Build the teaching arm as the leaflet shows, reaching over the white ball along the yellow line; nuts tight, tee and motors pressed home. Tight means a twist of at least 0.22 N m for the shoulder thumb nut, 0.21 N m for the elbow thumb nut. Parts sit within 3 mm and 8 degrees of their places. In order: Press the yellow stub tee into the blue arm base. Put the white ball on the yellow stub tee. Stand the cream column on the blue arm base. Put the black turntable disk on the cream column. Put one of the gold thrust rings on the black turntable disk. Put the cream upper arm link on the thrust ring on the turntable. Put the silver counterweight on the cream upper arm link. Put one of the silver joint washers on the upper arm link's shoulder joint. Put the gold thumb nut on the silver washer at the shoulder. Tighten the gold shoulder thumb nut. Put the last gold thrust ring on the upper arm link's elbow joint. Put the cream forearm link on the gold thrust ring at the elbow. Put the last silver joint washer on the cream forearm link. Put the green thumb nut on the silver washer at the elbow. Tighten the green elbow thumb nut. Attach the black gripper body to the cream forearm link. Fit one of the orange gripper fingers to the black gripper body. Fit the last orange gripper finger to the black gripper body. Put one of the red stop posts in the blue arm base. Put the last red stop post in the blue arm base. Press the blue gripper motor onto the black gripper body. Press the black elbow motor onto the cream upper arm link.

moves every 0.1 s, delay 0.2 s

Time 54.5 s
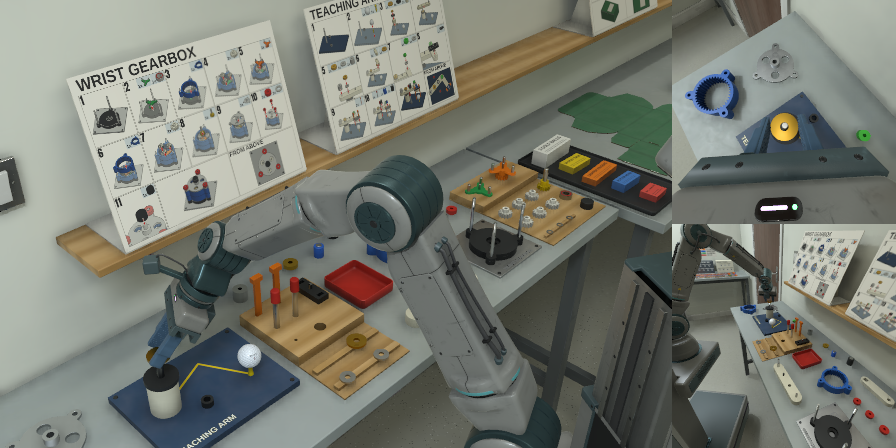C532 R421714487443581486476499597039e514618452

R501521499
R502520499
R503515500
R503507500
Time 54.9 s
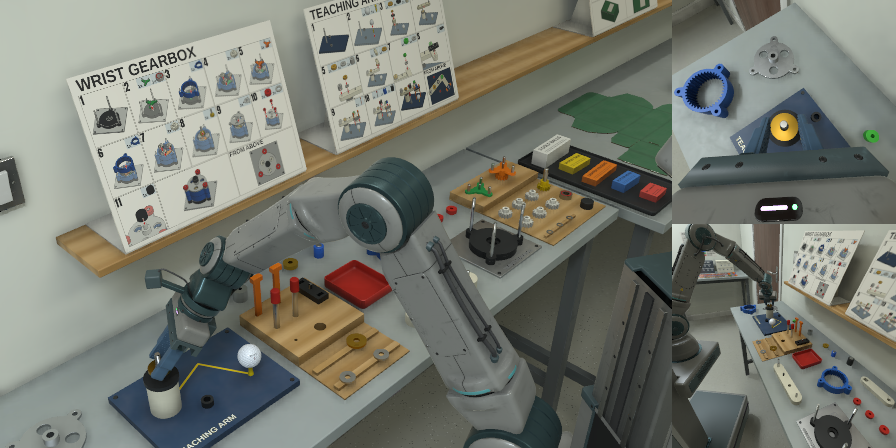C532 R420722487443581487476499597039e511620455

R503503499
hold
hold
R500500500500500500500
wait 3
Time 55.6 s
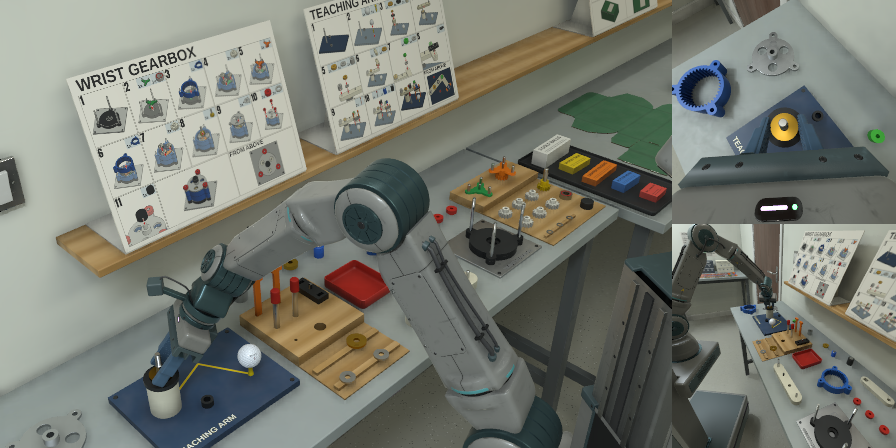C532 R420724487442580486476499597039e510621456

R501500500500500500529
hold
hold
hold
R501496501
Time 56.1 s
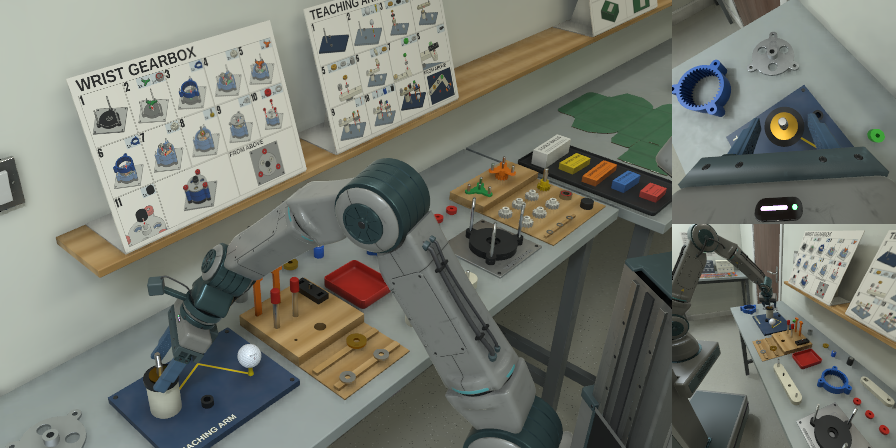C532 R421724487442581486476499597068e511621456

R505489502500499498500
R515485507501498497500
R532490517503496495500
R547499527504494494500
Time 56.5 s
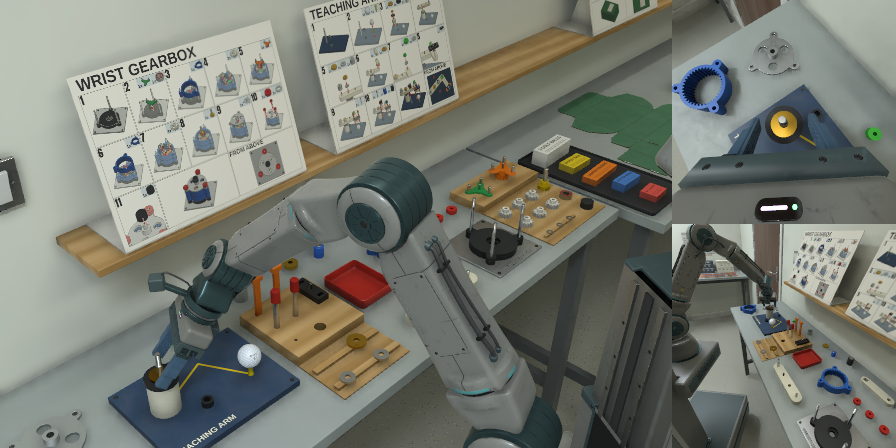C532 R423720488444582486475499597068e512619454

R555506532504493493500
R558508533504493493500
R560508534504493492500
R560507535504493492500
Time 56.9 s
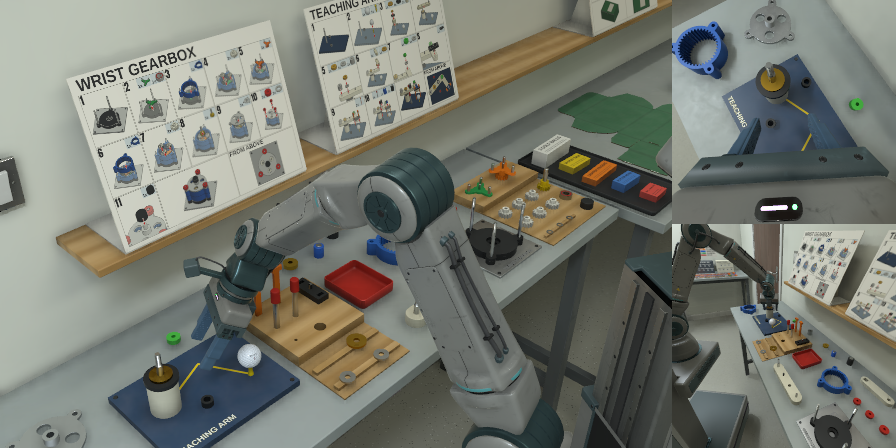C532 R441721498452586486468497595068e518617456

R561507535504493492500
R561507535504494492500
R561508534504494492500
R559509533504493492500
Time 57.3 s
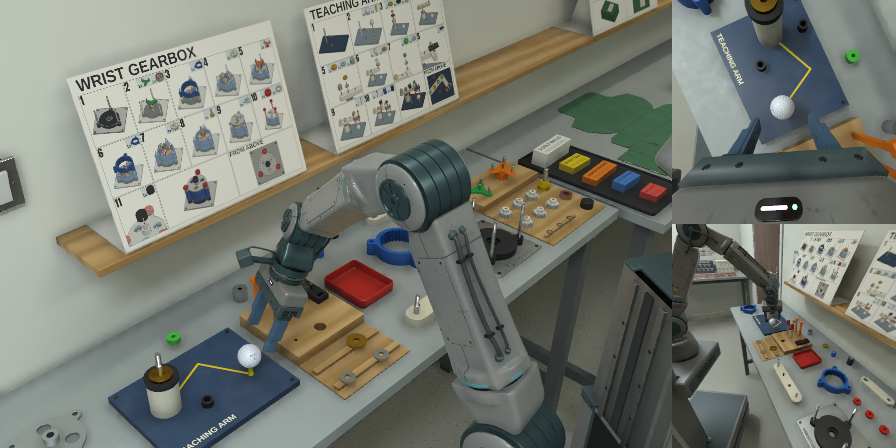C532 R469724514464592487457496590068e525616461

R559509532504493493500
R560509532504493493500
R560509533504493492500
R559508534505493492500
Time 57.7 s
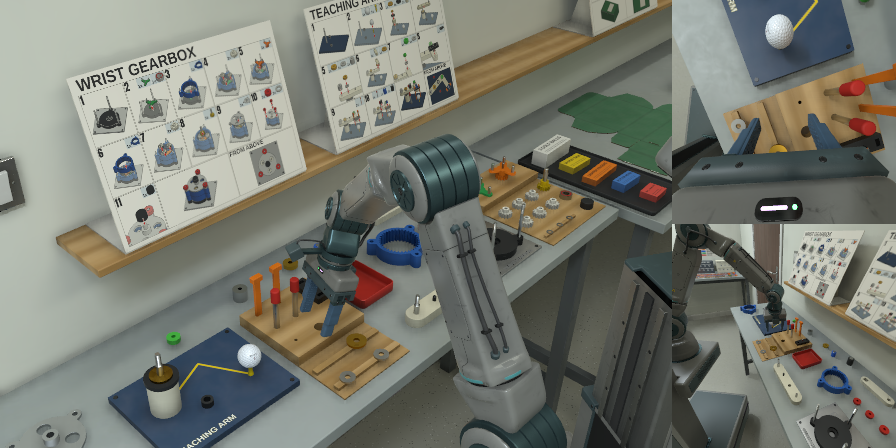C532 R493728527474596489448495585068e529617466

R558507535505494492500e503507517
R559506535505494492500e504508519
R559506537504493492500e505510521
R559507536504493493500e508511523
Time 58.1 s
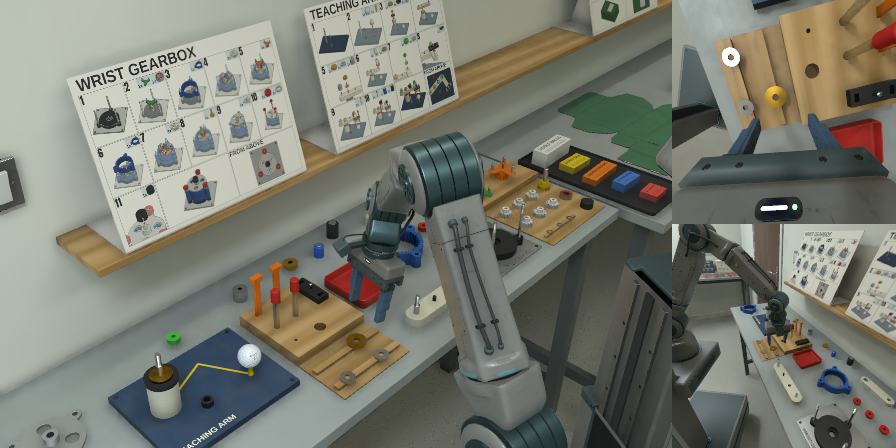C532 R515730539484598493441496581068e531619472

R557508533504494493500
R550508528504495494500
R538509521503496495500
R524508513502497497500
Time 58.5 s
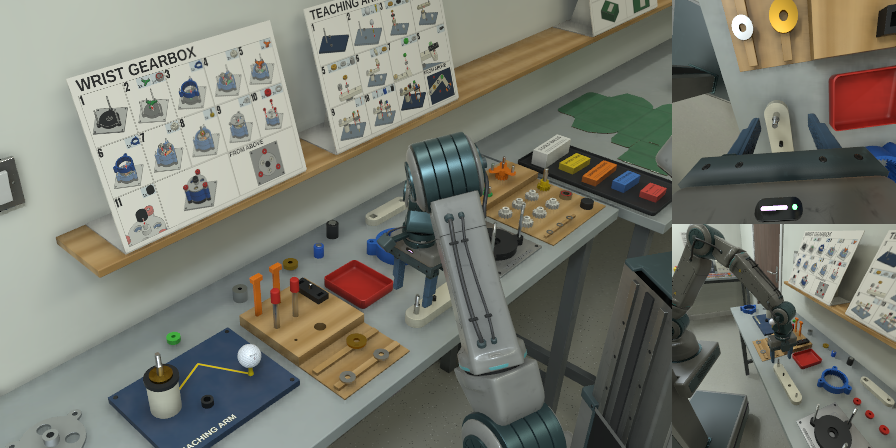C532 R538733553494600497434499575068e534623481

R511504506502498498500
hold
hold
R499500500
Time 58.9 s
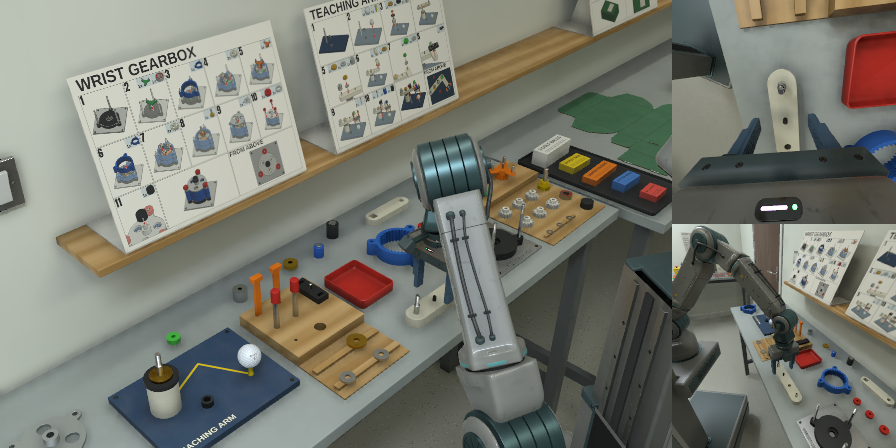C532 R547735557498600499431499572068e536626486

hold
hold
R500511501
R500522502
R500527502
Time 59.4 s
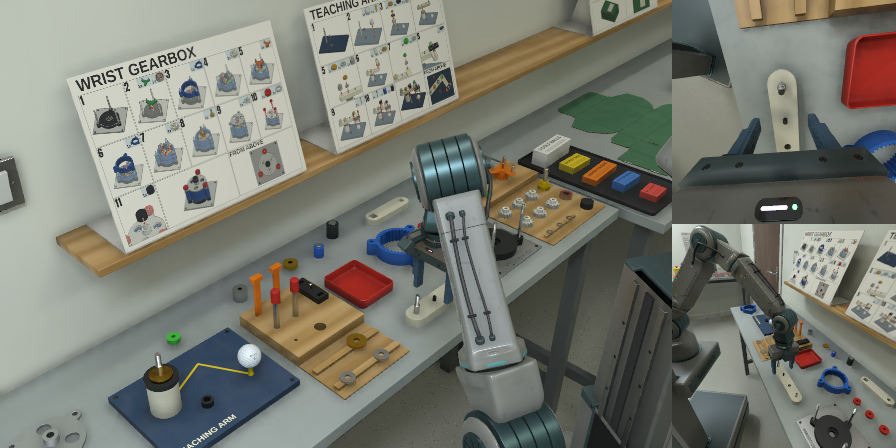C532 R547736557498600500431499572068e536626485

R501523501
R500514500
R500506500
hold
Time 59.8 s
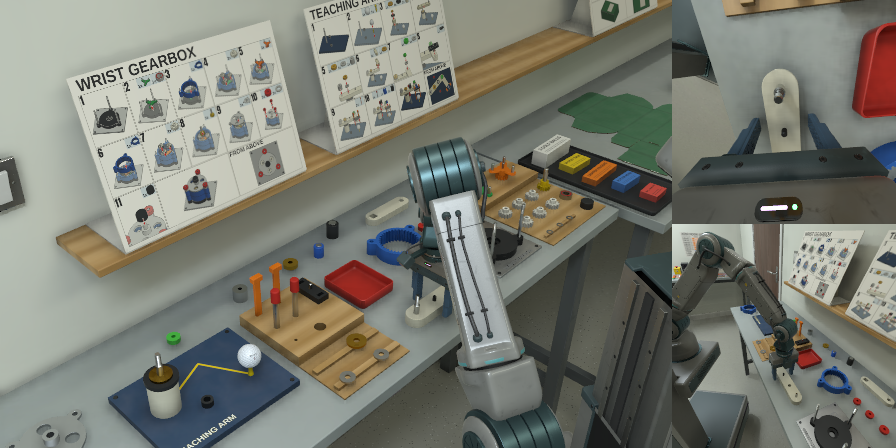C532 R547745558498600500431499572068e535630490

hold
R500500500500501500460
R500500500500501500460
R500500500500500500460
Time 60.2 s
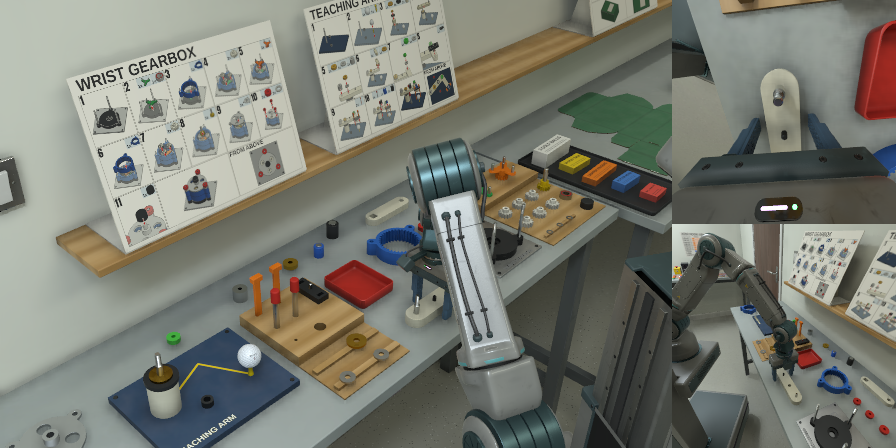C532 R547746558498600500431499572047e535630491

R500499500500500500490
R500493499500501500490
R499481499500503500490
R490471495500510500500
R474466488500520500500
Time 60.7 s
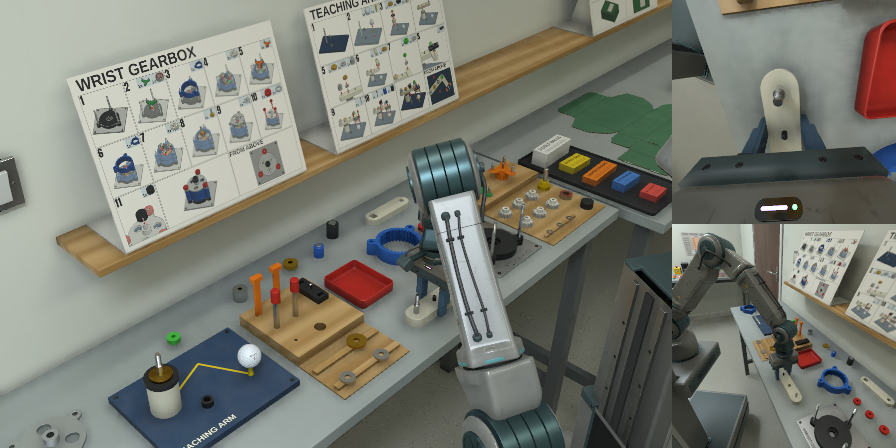C532 R547745558498600499432499573043e535629489

R460467481500528500500
R453469477500532500500e475486465
R452471476499533500500
R450473476499533500500
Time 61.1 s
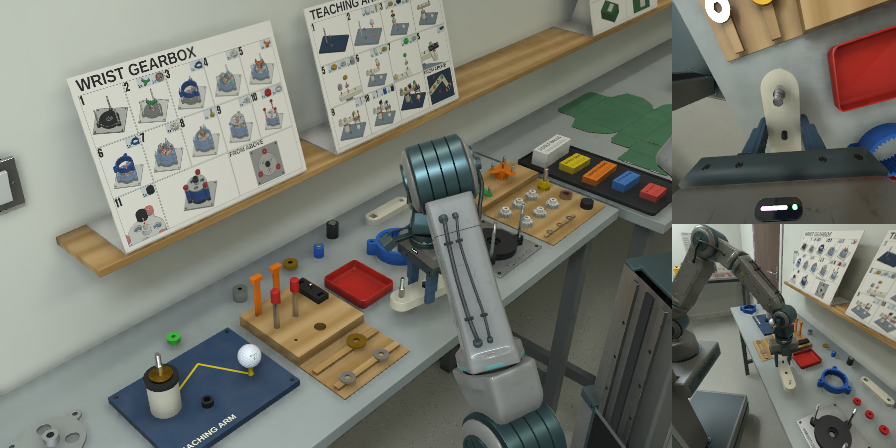C532 R538733554498600500451499587043e531624481

R450475476500534499500
R449476476500534499500
R448478475500534500500
R449480476500534501500
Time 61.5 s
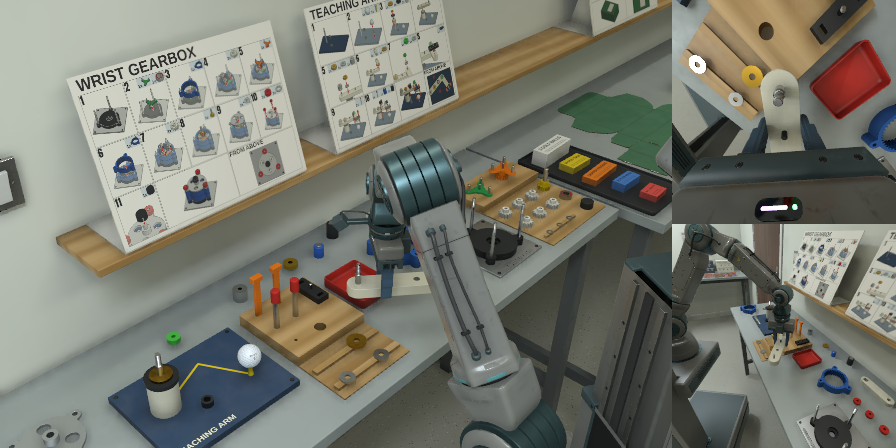C532 R518722544498600501496499600043e522620467

R448482476500534500500
R445484476499533500500e477504478
R443486476499533500500
R444487476500534500500
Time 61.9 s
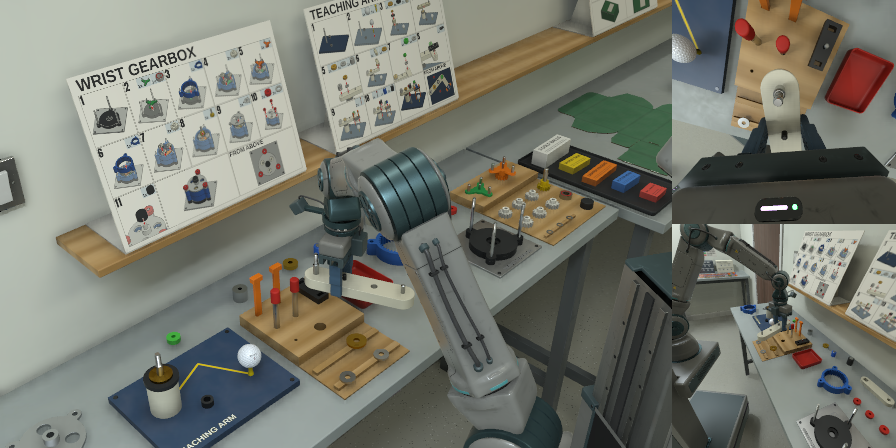C532 R497714534499600502542499591043e516618457

R445488476500534500500
R445489474500534500500
R445490474500534500500
R446491474500534500500
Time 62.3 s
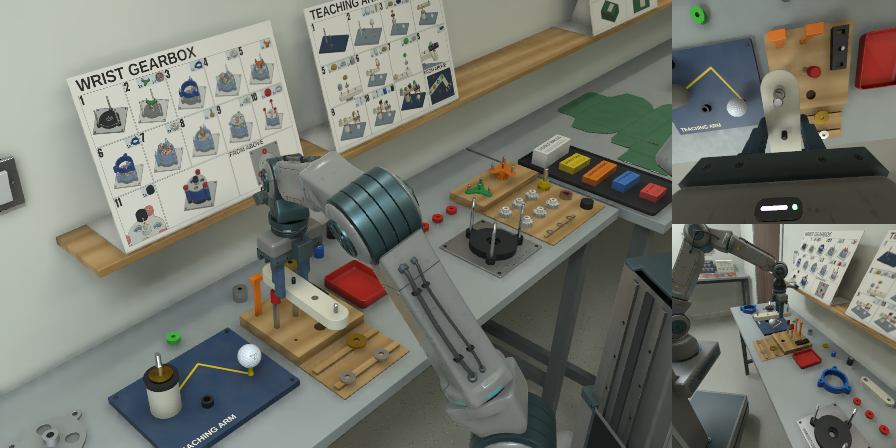C532 R474708524500600502579499561043e506621448

R446493474500533501500
R446495474500533501500e472522484
R448498474500533500500
R451501475500532500500
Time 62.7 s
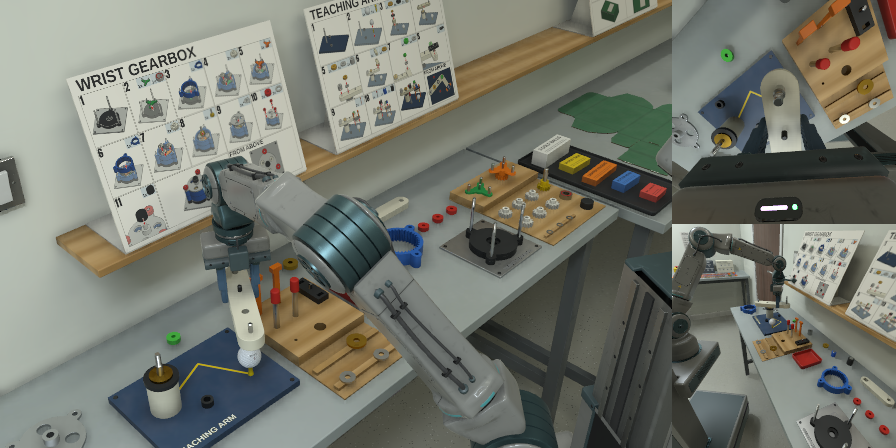C532 R451705514501600502598499519043e496627441

R460505480500527500500
R472510486500520501500
R485511492499513501500
R494506497
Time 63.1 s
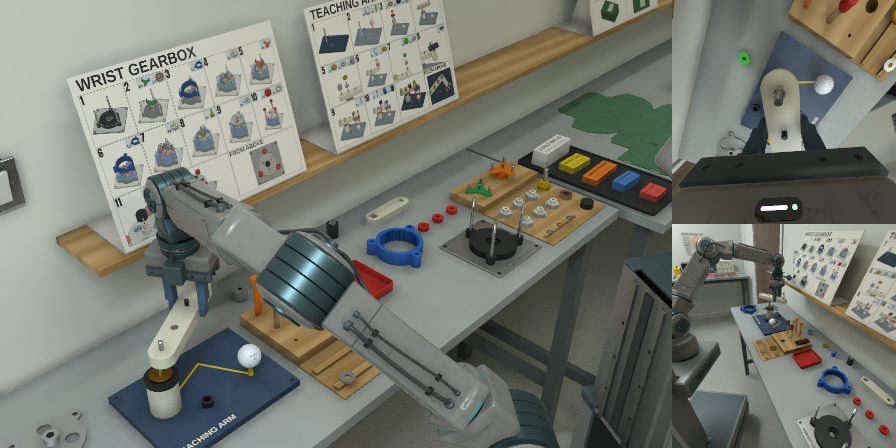C532 R431705505502600502597499475043e486637436

hold
hold
hold
hold
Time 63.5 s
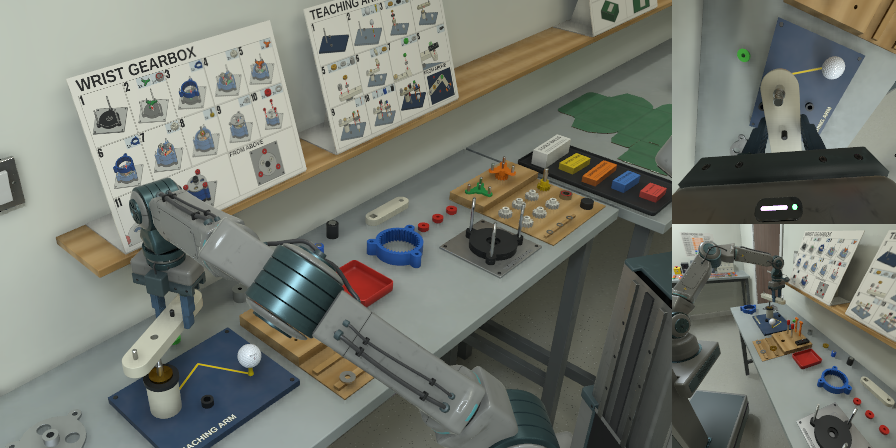C532 R427708503501600501593499464043e483640436

R500504501
R499510501
R499514500
R500513499
R501508499
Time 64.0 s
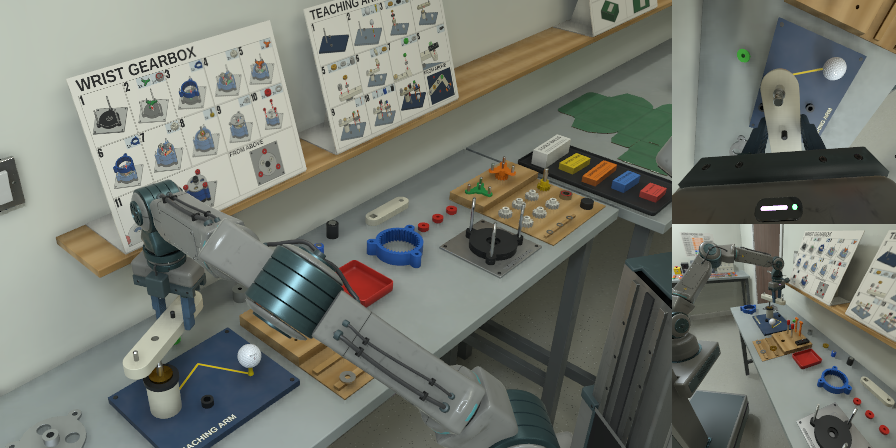C532 R427711503501600501594499465043e482640436

hold
hold
R500499500
hold
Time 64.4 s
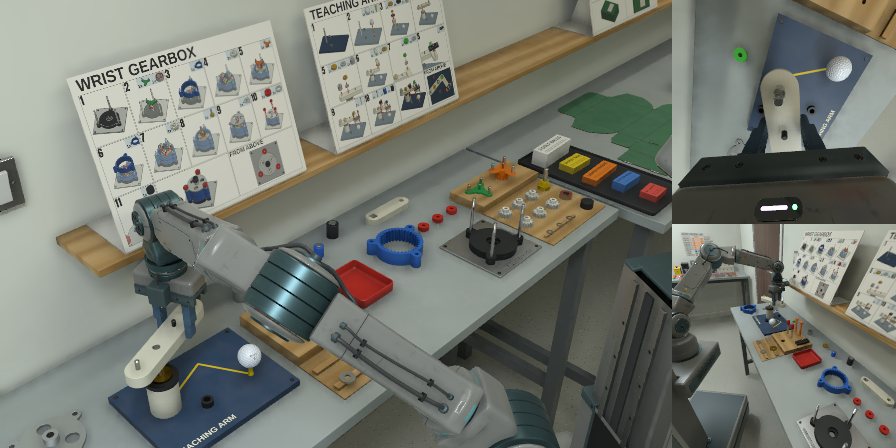C532 R427714503501600501594499465043e482641436

R500505501
R500516501
R500524501
R500523501
R501516501
hold
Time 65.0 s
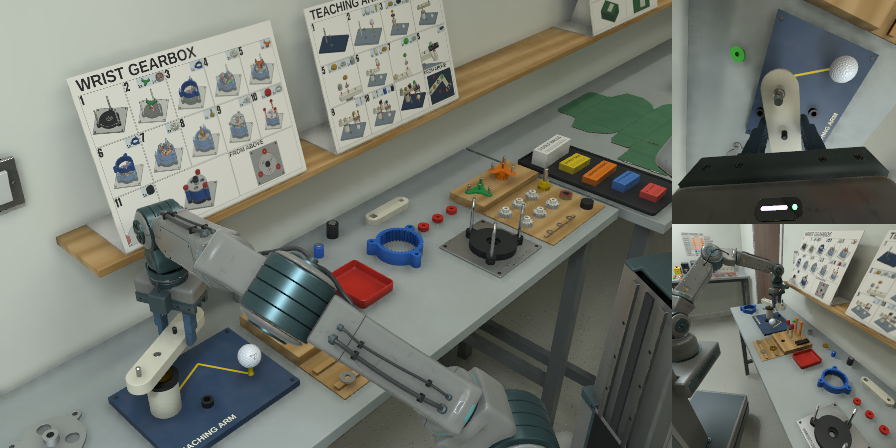C532 R427719503501600500594499465043e481642436

hold
R500500502
hold
R500499500500500500500
